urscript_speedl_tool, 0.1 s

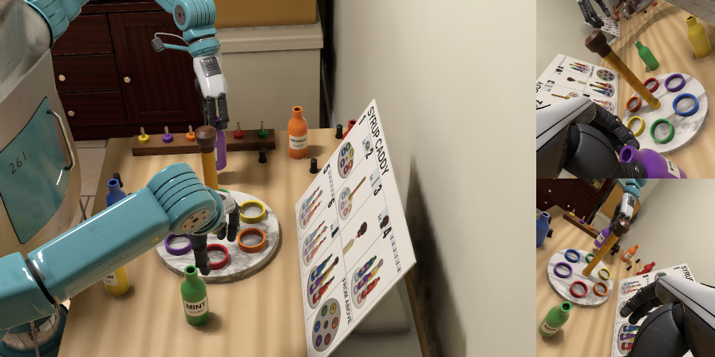R -108 779 773, 0 100 0, 33 0 94, 59, tips 15 10 124, 21 84 125, 4 84 125. L -143 865 1230, 0 100 0, -40 0 91, 13, tips 15 -32 124, 24 -60 126, 6 -60 125. Base. Camera 1026, -2 64 77, 100 4 0

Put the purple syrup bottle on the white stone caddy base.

speedl(in_tool([0.000, 0.000, 0.000, 0.00, 0.00, 0.00]), a=5) # right
rq_move(96) # right
set_thumb([0.000, 0.000, 0.000]) # right
set_index([0.000, 0.000, 0.000]) # right
set_middle([0.000, 0.000, 0.000]) # right
speedl(in_tool([0.045, -0.019, -0.069, 0.02, -0.02, 0.36]), a=5) # left
rq_move(255) # left
set_thumb([0.000, 0.000, 0.000]) # left
set_index([0.000, 0.000, 0.000]) # left
set_middle([0.000, 0.000, 0.000]) # left
set_base([0.000, 0.000, 0.00])
